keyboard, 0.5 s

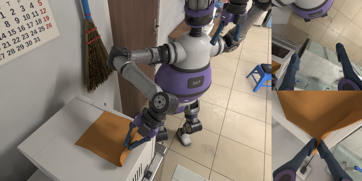R -42 563 310, -60 75 -28, 77 45 -45, 2. L 382 357 689, 0 100 0, 97 0 25, 100. Camera 1738, -2 69 73, 100 3 0

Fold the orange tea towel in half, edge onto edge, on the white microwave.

R> a67 r18 w34 k4 q1 l7 x2
